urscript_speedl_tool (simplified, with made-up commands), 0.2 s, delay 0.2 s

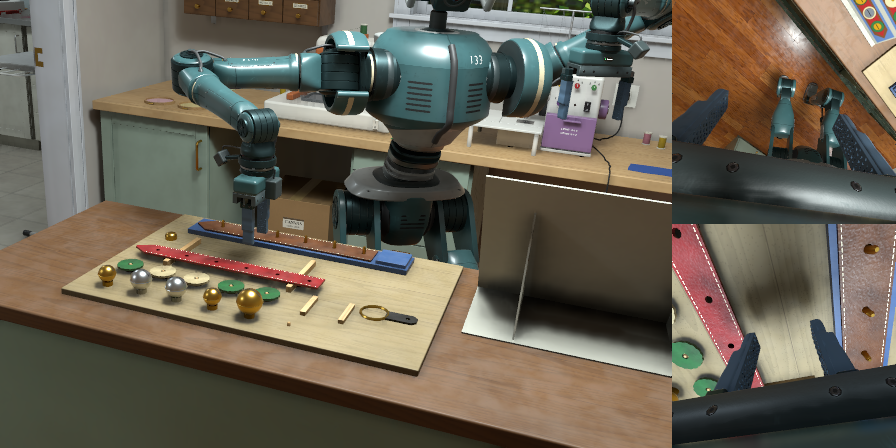R -122 511 1284, 0 100 1, 32 -1 95, 54. L 512 259 1380, 0 100 0, -97 0 -23, 110. Base. Camera 581, 2 35 94, 100 -6 0

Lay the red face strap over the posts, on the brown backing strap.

right: speedl(in_tool([0.027, -0.115, 0.036, 0.00, 0.00, 0.00]), a=5)
right: rq_move(130)
left: speedl(in_tool([0.000, 0.000, 0.000, 0.00, 0.00, 0.00]), a=5)
left: rq_move(0)
set_base([0.000, 0.000, 0.00])
